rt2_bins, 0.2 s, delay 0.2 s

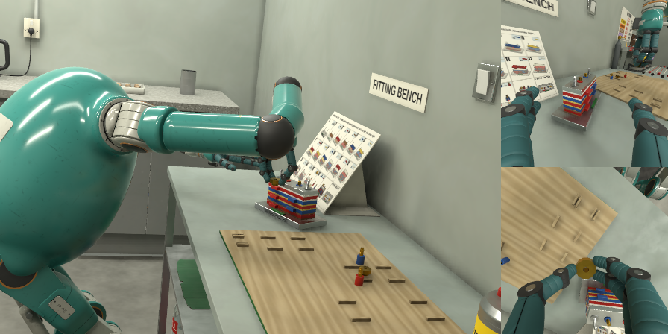R 471 -273 167, -1 0 -100, -28 96 0, 21, tips 0 -19 145, 12 20 146, -12 18 146. L 556 10 129, 42 -90 -9, -91 -42 0, 126, tips 0 75 145, 12 -74 147, -12 -74 147. Base. Camera -487 -1551 583, 55 80 -24, 84 -54 11

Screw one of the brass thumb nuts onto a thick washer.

0 139 142 132 128 129 157 242 128 128 128 128 128 128 128 128 128 128 128 128 128 128 128 0 128 128 128 128 128 128 128 128 128 128 128 128
